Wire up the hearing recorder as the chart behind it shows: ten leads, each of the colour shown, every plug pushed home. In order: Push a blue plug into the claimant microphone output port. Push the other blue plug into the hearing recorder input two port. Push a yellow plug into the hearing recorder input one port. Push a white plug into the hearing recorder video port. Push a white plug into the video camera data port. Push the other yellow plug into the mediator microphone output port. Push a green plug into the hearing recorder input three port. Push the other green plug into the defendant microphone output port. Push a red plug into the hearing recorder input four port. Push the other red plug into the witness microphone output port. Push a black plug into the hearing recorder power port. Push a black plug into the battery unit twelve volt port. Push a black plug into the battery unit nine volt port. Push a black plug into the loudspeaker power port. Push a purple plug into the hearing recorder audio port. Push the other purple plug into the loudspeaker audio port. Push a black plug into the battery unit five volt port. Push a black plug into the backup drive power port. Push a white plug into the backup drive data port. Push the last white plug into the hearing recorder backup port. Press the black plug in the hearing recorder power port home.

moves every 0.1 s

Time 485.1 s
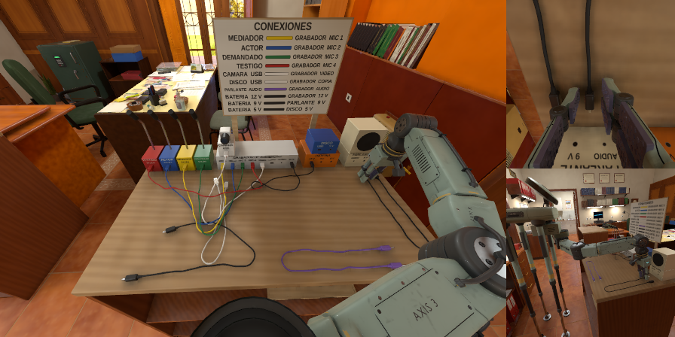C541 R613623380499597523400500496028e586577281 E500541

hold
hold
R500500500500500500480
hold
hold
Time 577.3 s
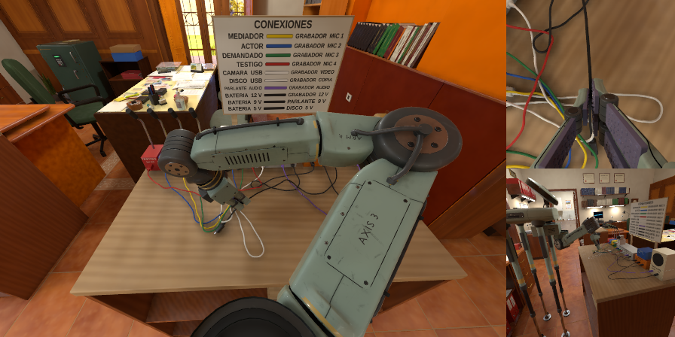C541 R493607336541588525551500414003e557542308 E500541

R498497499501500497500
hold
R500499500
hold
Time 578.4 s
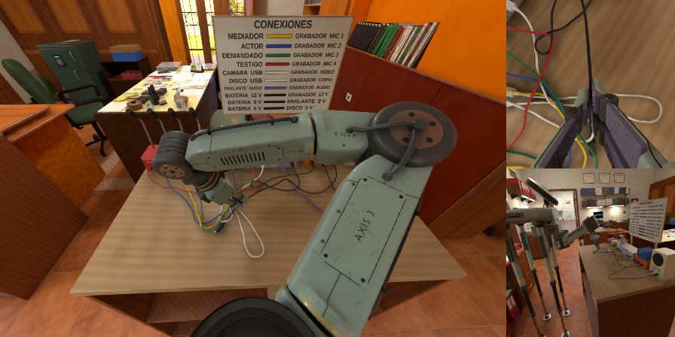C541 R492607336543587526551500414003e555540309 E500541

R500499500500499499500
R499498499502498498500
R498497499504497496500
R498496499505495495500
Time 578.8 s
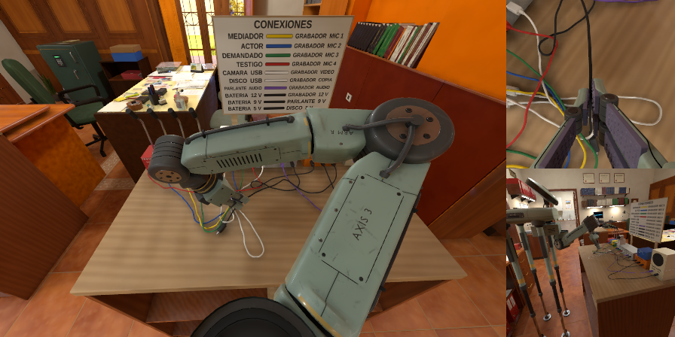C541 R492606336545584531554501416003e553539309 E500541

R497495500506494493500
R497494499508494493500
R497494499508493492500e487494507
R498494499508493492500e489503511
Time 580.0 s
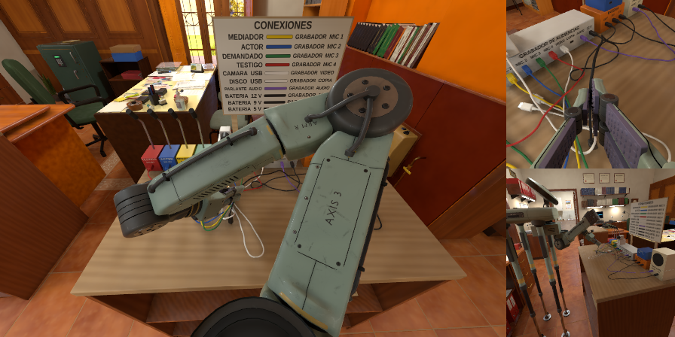C541 R490597337554554565575504434003e539531313 E500541

R508490510
R508490510
R506491510
R505493509
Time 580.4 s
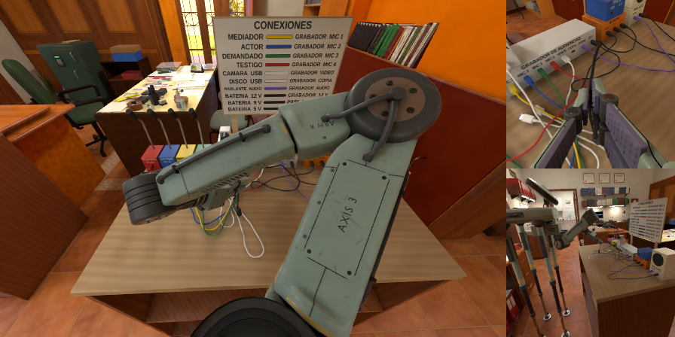C541 R493593341554553565575504434003e544530310 E500541

R504495507
R502496504
R501498501
hold
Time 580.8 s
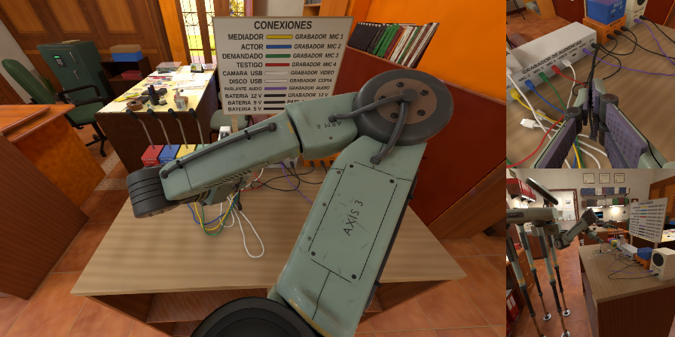C541 R494592343554553566575505435003e546530308 E500541

hold
hold
hold
hold
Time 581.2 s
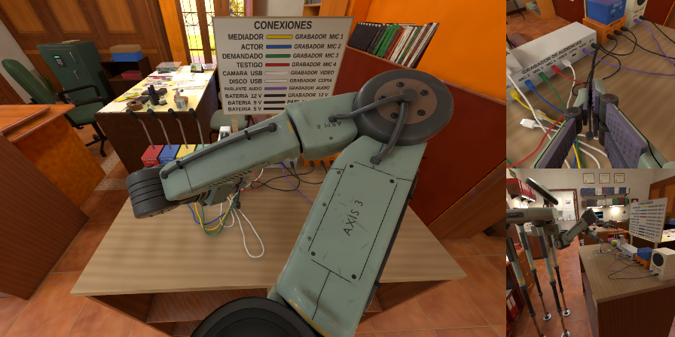C541 R494592343554553566575505435003e546530308 E500541

hold
hold
hold
hold
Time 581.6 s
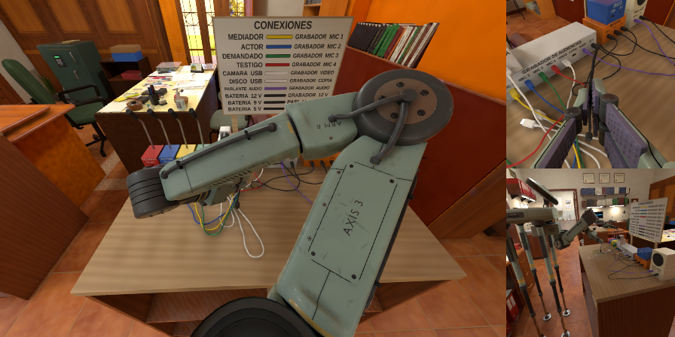C541 R494592343554553566575505435003e546530308 E500541

hold
hold
hold
hold
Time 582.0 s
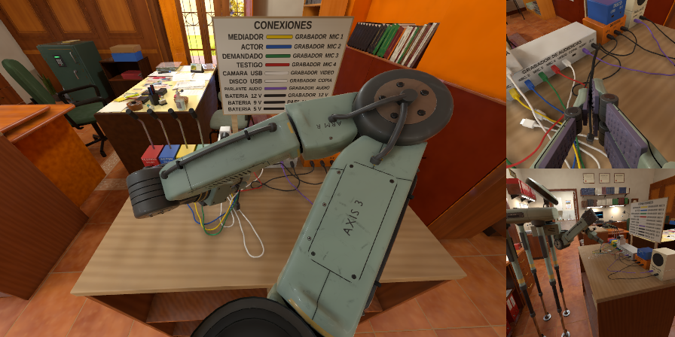C541 R494592343554553566575505435003e546530308 E500541

hold
hold
R501500500499500501500
R503500500498502502500
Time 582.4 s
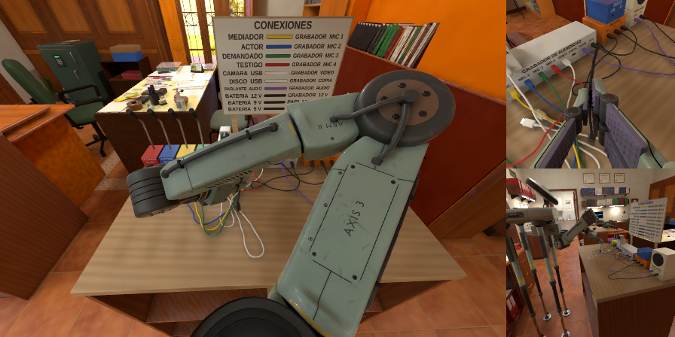C541 R494592343553554565575505434003e546530308 E500541

R508501499497504504500
R511501498497506505500
R515501497495508506500
R516501497494510507500
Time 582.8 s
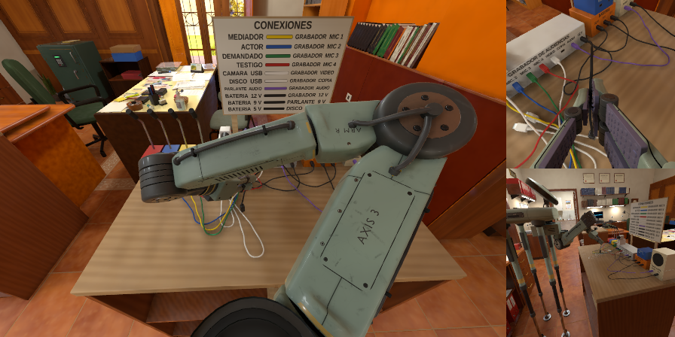C541 R499592342555562556568506427003e552533306 E500541

R517501497494511508500
R517501497494511508500
R517501497493511508500
R517502497493510508500
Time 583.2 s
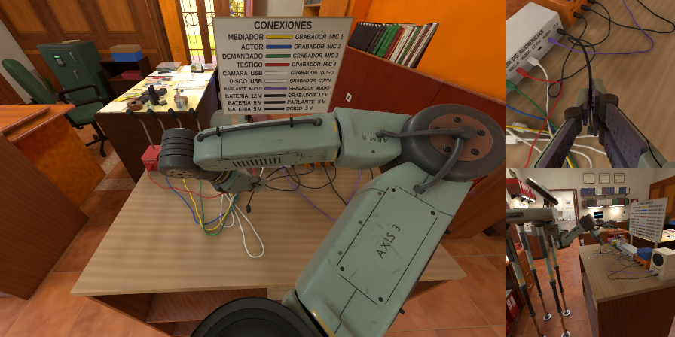C541 R506593341554573541555506417003e560538302 E500541

R517502497494510508500
R517502497494510508500
R517502497494511508500
R516502497494511508500e513500482
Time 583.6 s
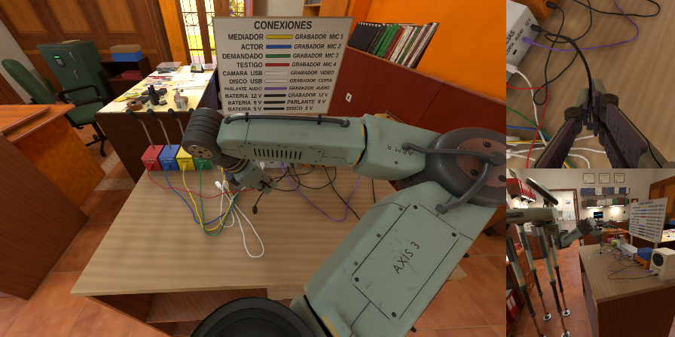C541 R513594339550582527542504409003e568543297 E500541

R516504496495511508500e511492477
R516505495496511508500
R514507495497511508500
R514509495497511508500
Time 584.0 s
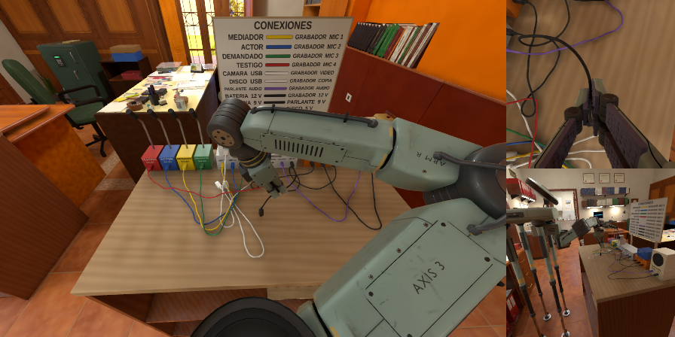C541 R519596337543589514526503403003e573544289 E500541

R514510494498511507500e513510484
R514511492499511507500
R514512492500512507500
R513513492500512507500
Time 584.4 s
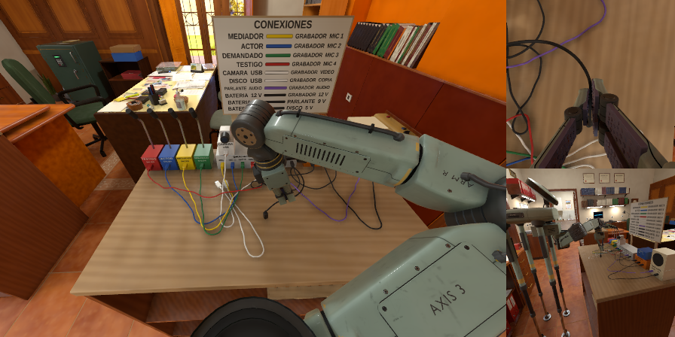C541 R525601334535593507510503401003e579548282 E500541

R512514492500511506500
R513514492500511507500e512512480
R513513492500511507500e510503476
R513512491500512507500e507496472
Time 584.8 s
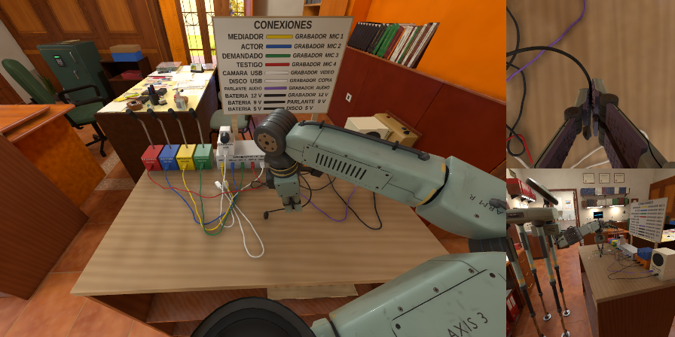C541 R530607331526596501493503400003e583553274 E500541

R513512491501512507500
R513512492500512507500
R514512492500511507500
R514513492500511507500e508513477
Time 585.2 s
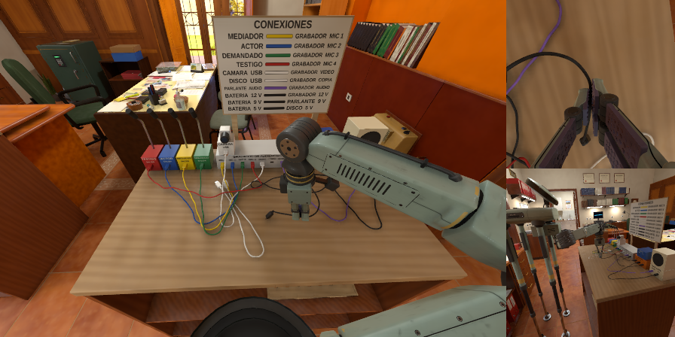C541 R536611327517599498476502403003e587556264 E500541

R513514492501510507500
R512515493501510507500
R511515494501508506500
R510514495501506505500
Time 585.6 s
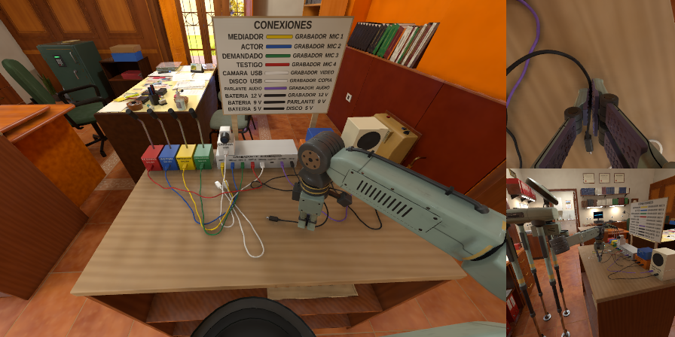C541 R541618325507600498464500407003e590563254 E500541

R509513495502505504500
R508511496502504504500
R506509497501503503500
R505507498501502502500
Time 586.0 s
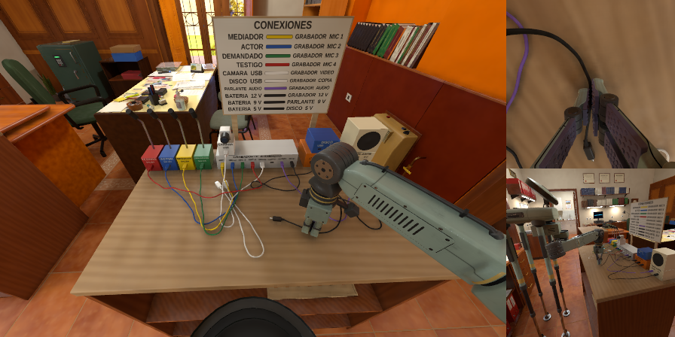C541 R544622323502600500459500409003e591569248 E500541

R503506499
R502504499501501501500
hold
hold
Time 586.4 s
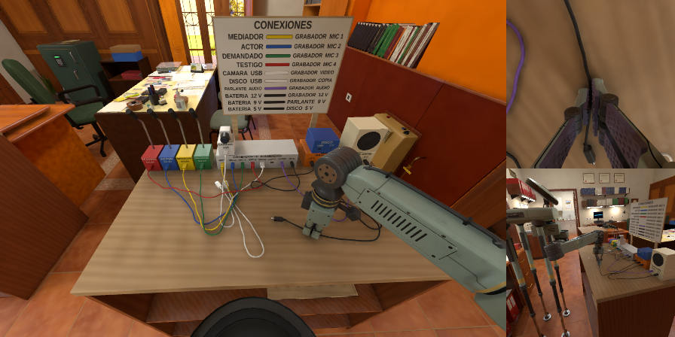C541 R545624323500600501458501409003e592571246 E500541

hold
hold
hold
R500500500500500500523
hold
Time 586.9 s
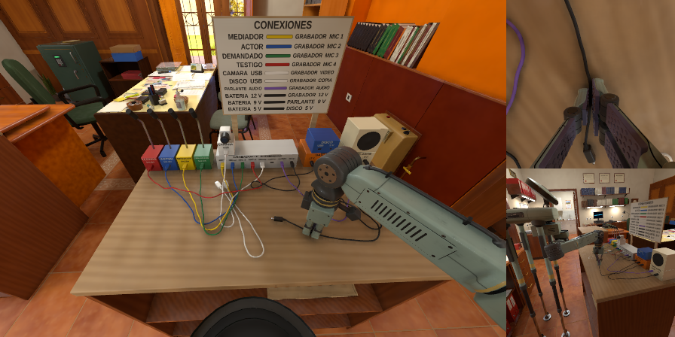C541 R545624323500600501458501409009e591570246 E500541

hold
hold
hold
hold
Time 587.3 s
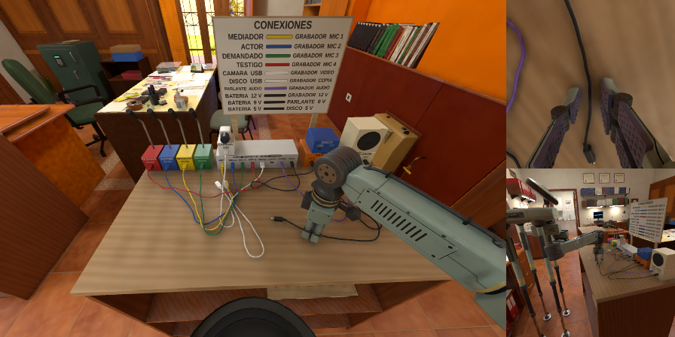C541 R545624323500600501458501409026e591570246 E500541

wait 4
R500498500
R500495500e499494500
R500490500
R499484500500499501500
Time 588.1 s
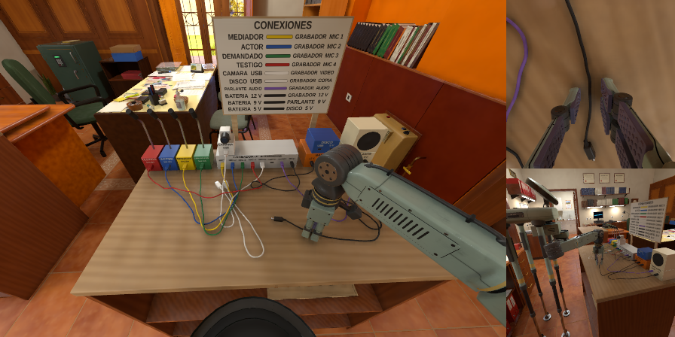C541 R545622323501600501458501409026e591569246 E500541

R496482502500498502500
R491483506500495503500
R486488509500493503500
R482494510501491504500
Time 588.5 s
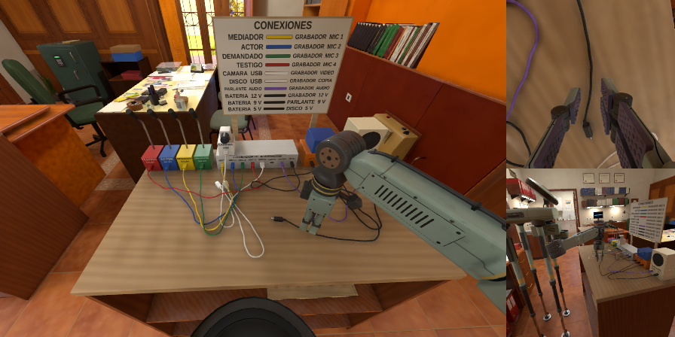C541 R541615325497600501464500407026e591567249 E500541

R481497510501491505500e500503515
R481497511501491505500
R481497511501491505500
R481497510502490505500
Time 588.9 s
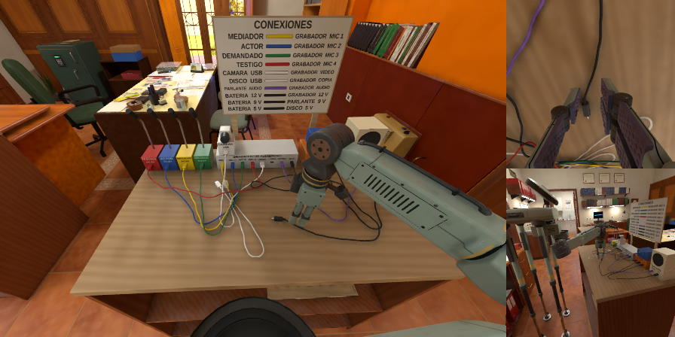C541 R533613329490599501476499403026e591569256 E500541

R482498510502491505500
R484498509501492504500
R488499507501494503500e499502511
R492499504501496502500
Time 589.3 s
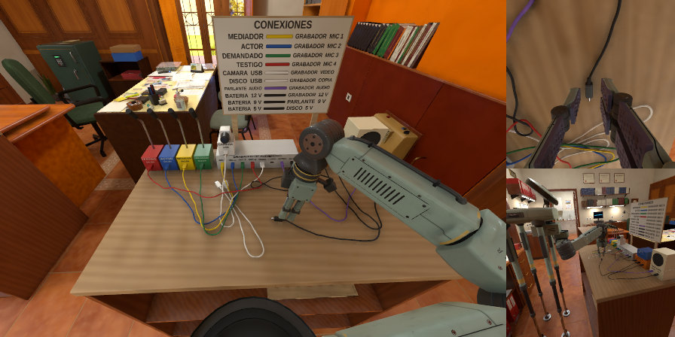C541 R527613333484599502488500401026e591571262 E500541

R495500502500498502500
R498500501500499501500
hold
hold
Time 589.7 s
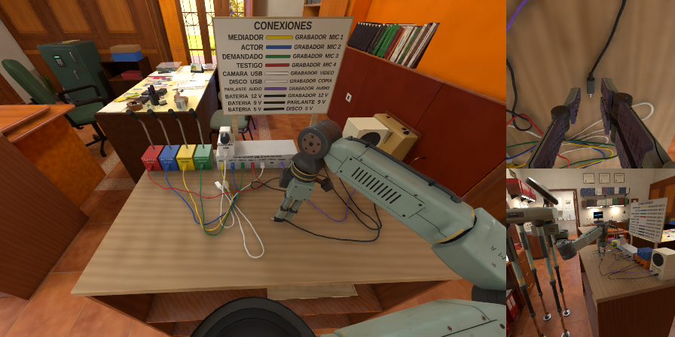C541 R525613334483598502490500400026e591572263 E500541

hold
R500502500
R500504500
R501508500
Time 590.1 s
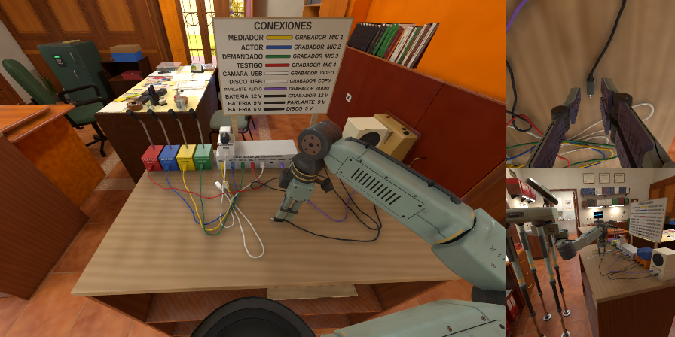C541 R525614334483598502490500401026e591572263 E500541

R501512500
R501515500500501500500
R500516500
R500515500e501505497
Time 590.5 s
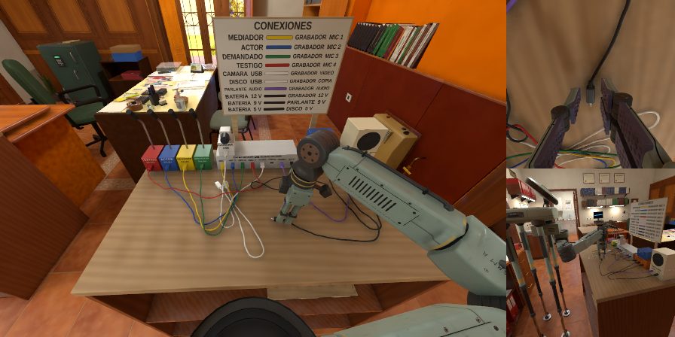C541 R526619334483598502489500401026e591576263 E500541

R500513500
R501509500
R500505500
hold
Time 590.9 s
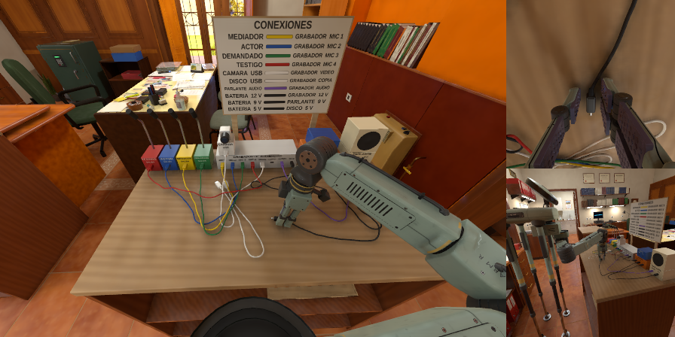C541 R526623334483598502489500401026e591577262 E500541

hold
R500501500500500500481
hold
hold
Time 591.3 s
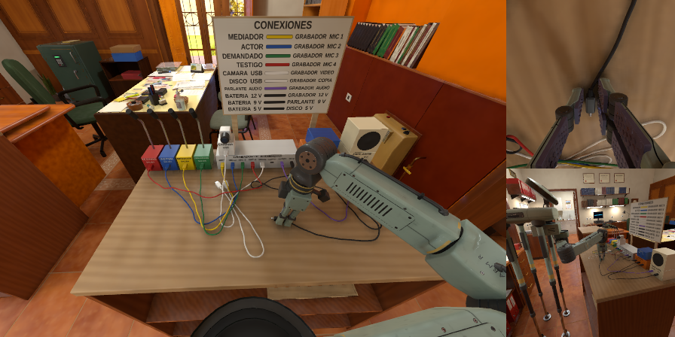C541 R526623334483598502489500401014e591577262 E500541

hold
hold
hold
hold
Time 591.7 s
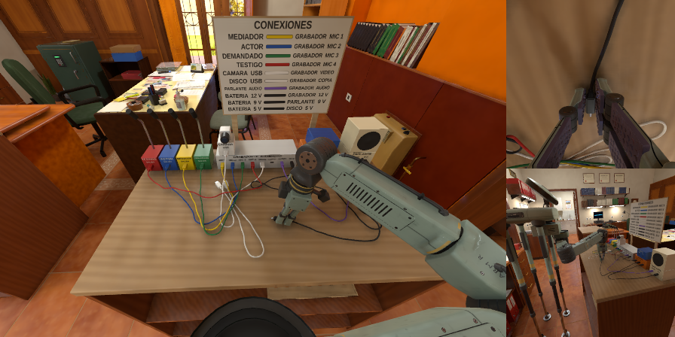C541 R526623334483598502489500401012e591577262 E500541

hold
hold
hold
R499497501
R499492501
